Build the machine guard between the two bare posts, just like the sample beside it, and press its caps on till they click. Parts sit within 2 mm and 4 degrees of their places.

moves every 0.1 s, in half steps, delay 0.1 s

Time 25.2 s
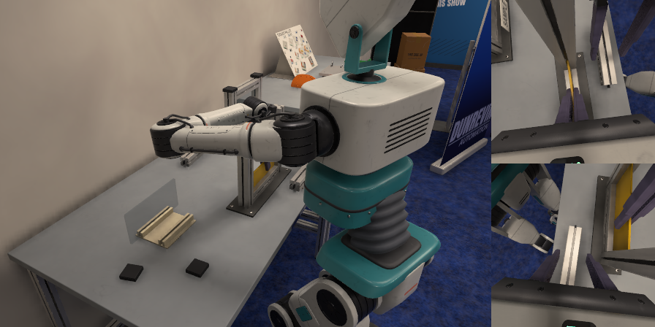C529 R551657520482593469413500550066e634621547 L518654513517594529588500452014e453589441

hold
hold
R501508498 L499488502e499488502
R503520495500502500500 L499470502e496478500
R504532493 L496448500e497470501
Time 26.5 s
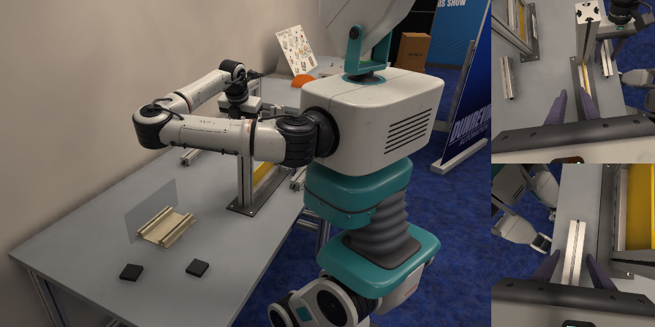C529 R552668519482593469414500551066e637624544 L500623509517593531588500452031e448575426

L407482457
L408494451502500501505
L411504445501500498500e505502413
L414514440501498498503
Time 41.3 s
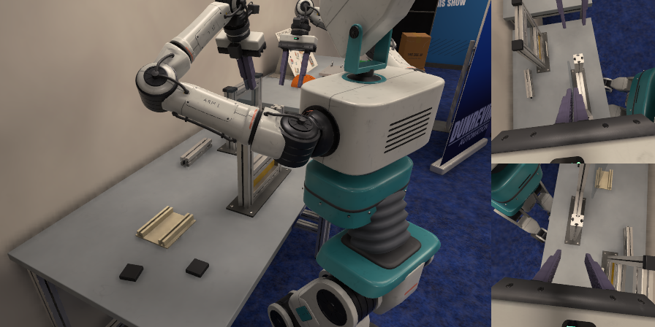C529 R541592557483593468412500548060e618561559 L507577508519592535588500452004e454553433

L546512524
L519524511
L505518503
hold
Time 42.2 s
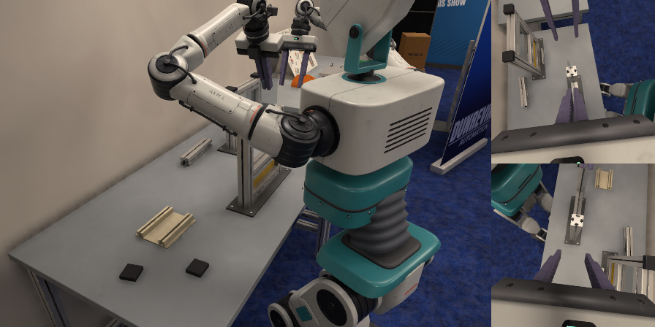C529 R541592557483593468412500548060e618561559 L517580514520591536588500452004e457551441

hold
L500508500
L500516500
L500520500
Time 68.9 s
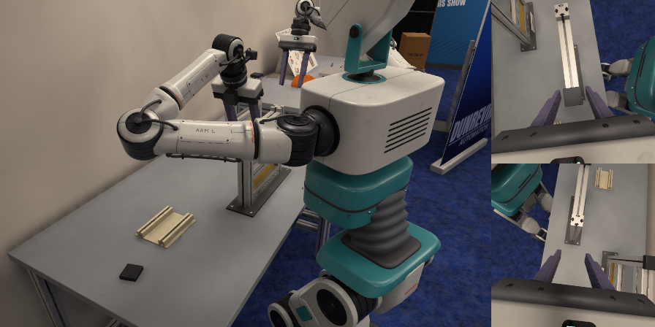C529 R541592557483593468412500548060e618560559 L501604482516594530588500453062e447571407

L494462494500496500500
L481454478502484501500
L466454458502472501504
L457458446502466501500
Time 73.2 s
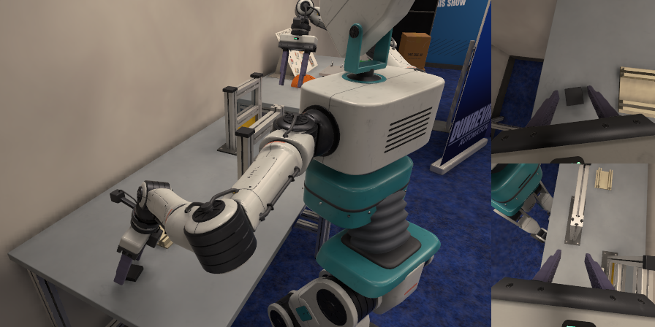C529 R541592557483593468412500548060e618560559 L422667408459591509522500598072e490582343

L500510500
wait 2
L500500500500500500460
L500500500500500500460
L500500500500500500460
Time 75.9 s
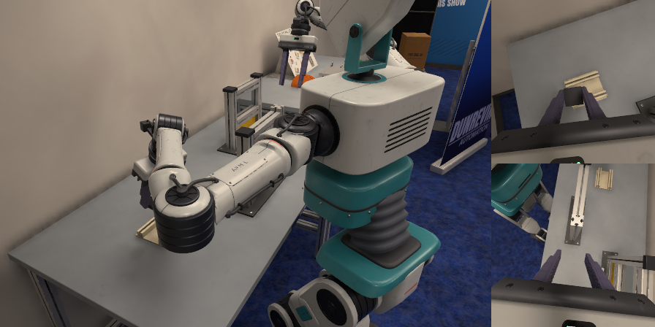C529 R541592557483593468412500548060e618560559 L437634447469591529568500573043e473580354

L545448583500536500500
L548450582501536498500
L555452582501536498500
L560456580500536500500
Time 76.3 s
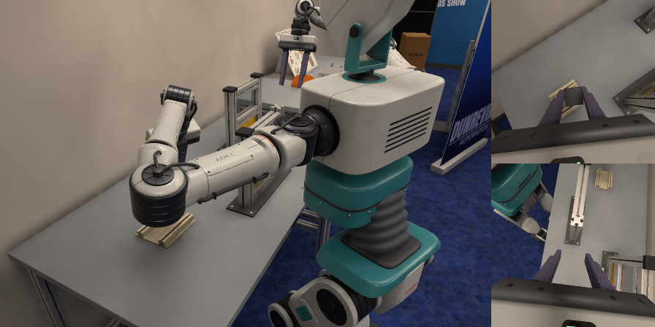C529 R541592557483593468412500548060e618560559 L448623465478591536586500552043e461577367

L564460578500534500500
L567464577503534499500
L570466576503534499500e469472575
L572466575501534498500
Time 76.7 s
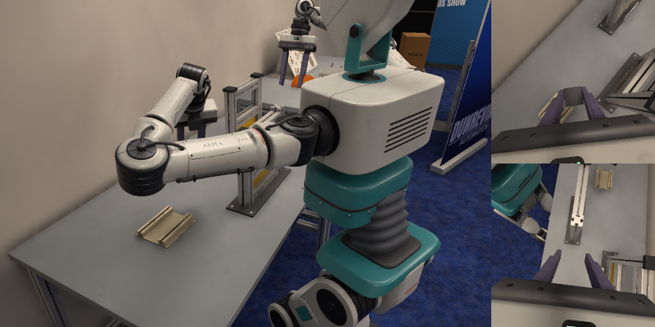C529 R541592557483593468412500548060e618560559 L460615480487591540595500531043e454574380

L573466574500534500500
L573468574500536500500
L573466574503536499500
L574468572503534499500e497468586
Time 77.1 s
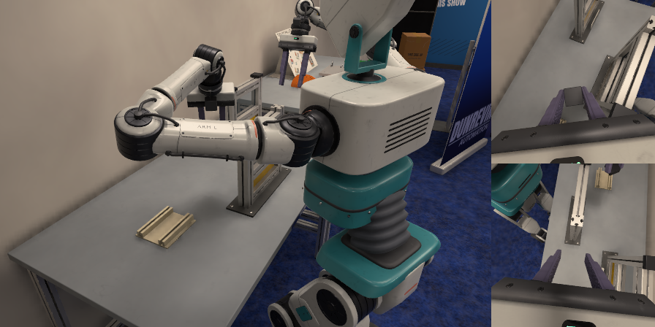C529 R541592557483593468412500548060e618560559 L476608496498591541600500505043e449567400

L573468571500534500500
L572466571500534500500
L574466572503534499500
L574468572503534499500
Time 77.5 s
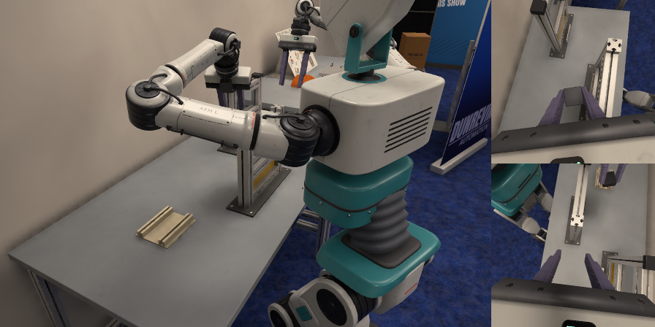C529 R541593557483593468412500548060e618560559 L495600514510591540597500476043e450559425

L575470570501534498500
L577472567501530498500
L585478557503522499500e540476575
L591484547503514499500
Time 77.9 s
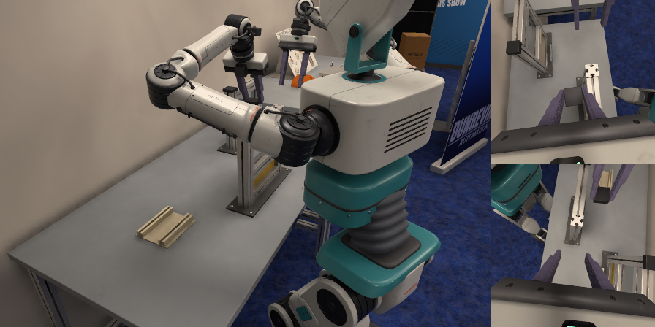C529 R541593557483593468412500548060e618560559 L509594527519591537590499456043e455556441

L589496534502506501500
L578506525
L548520516
L522528506
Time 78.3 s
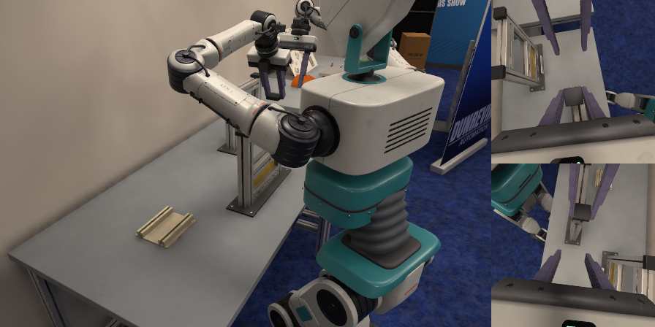C529 R541592557483593468412500548060e618560559 L527594534520591537588500452043e465552454

L506520501
hold
hold
hold
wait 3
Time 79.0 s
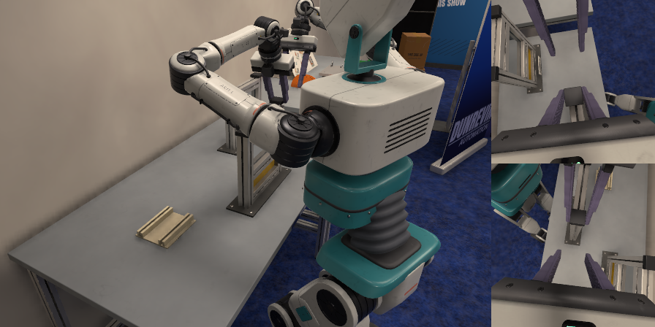C529 R541592557483593468412500548060e618560559 L529598535520591537588500453043e465553456

L500510500
L498520499
L498522499
L500518500
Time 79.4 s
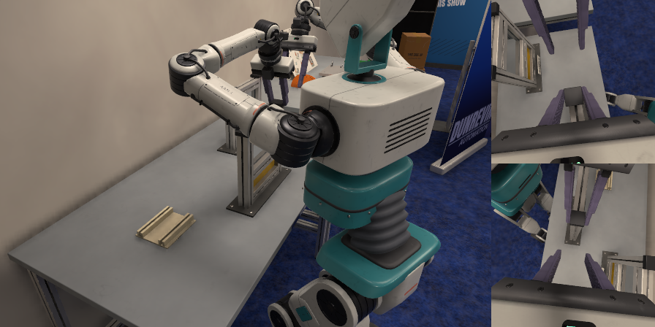C529 R541592557483593468412500548060e618560559 L529601534520591537588500452043e465555456

L500518500
L500518500
L500516500
L500522500
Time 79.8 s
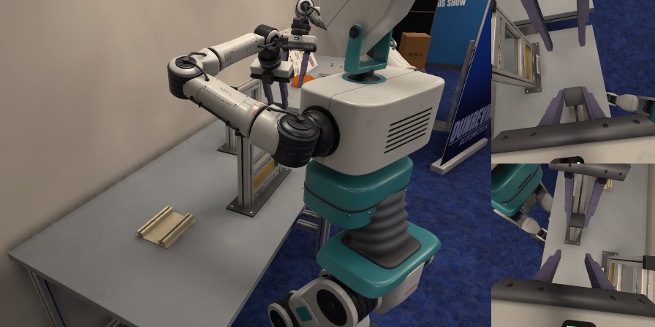C529 R541592557483593468412500548060e618560559 L529603534520590538588500452043e464556456

hold
hold
L499512502
L499506502
L500504500499500502500
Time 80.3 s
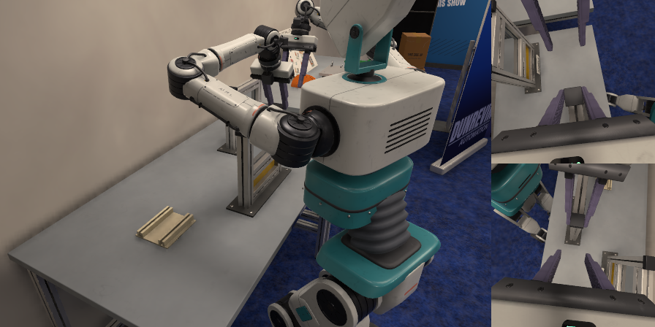C529 R541592557483593468412500548060e618560559 L529603534520590537588500452043e464556456

hold
hold
L499504502499500502519
hold
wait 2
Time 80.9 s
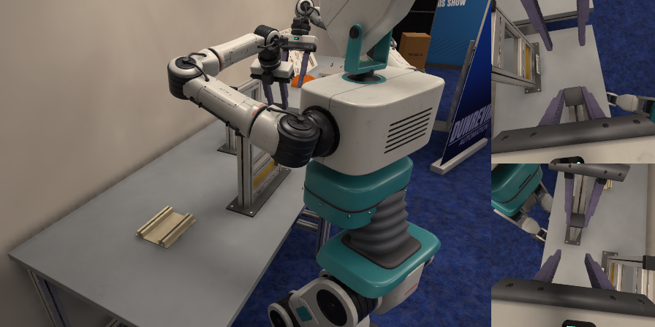C529 R541592557483593468412500548060e618560559 L529603534520591537588500452045e464556456

hold
hold
L500492500
L500478500
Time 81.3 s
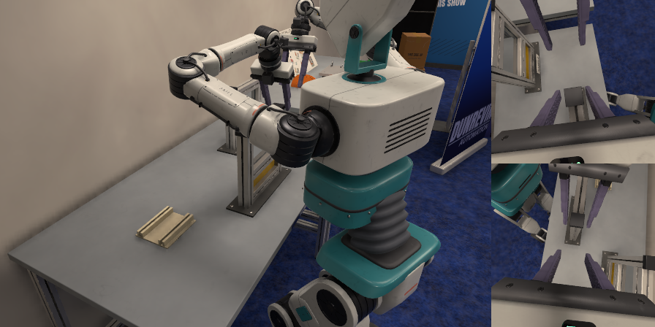C529 R541592557483593468412500548060e618560559 L529604535519591537588501452062e464556456

L498458492
L490438481
L480434466
L473444450
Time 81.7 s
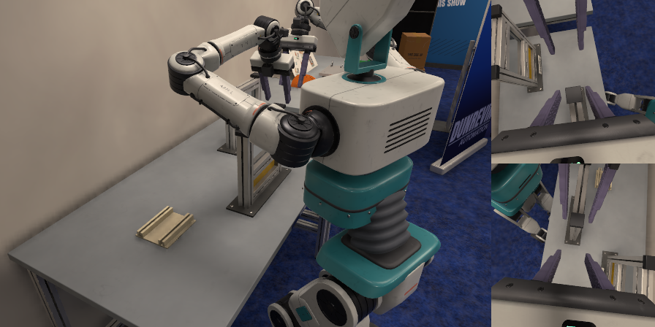C529 R541592557483593468412500548060e618560559 L528595533519591537588501452062e465552455

L472460448
L479474460
L488488477
L496496491
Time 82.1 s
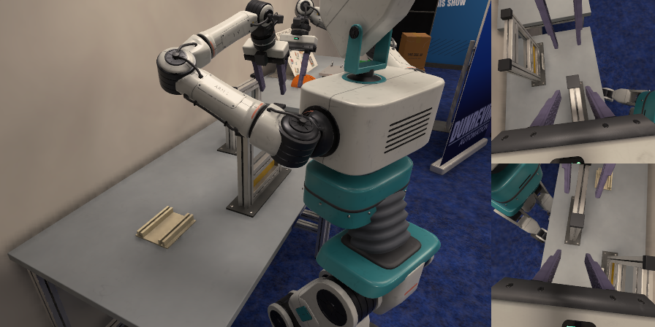C529 R541592557483593468412500548060e618560559 L522586523519591538588501453062e460550446

hold
hold
hold
hold
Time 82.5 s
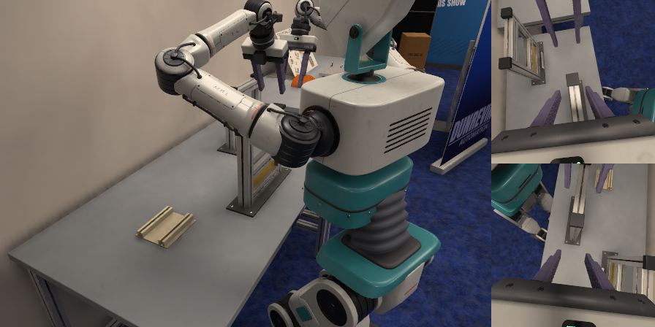C529 R541592557483593468412500548060e618560559 L522585521520591537588501452062e460549445

hold
hold
hold
hold
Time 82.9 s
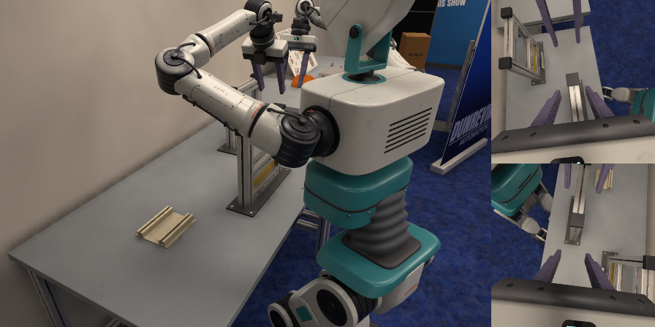C529 R541592557483593468412500548060e618560559 L522585522519591537588501452062e460549445

hold
hold
hold
hold
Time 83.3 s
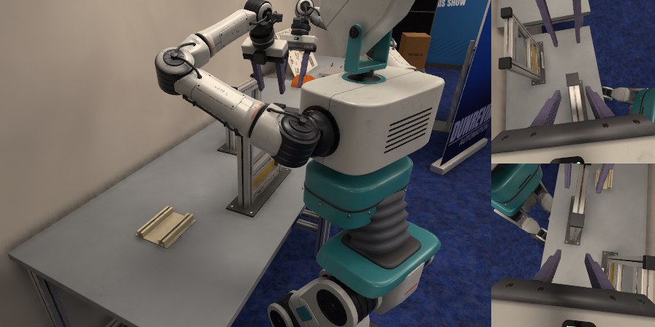C529 R541592557483593468412500548060e618560559 L522585522519591537588501452062e460549445

done
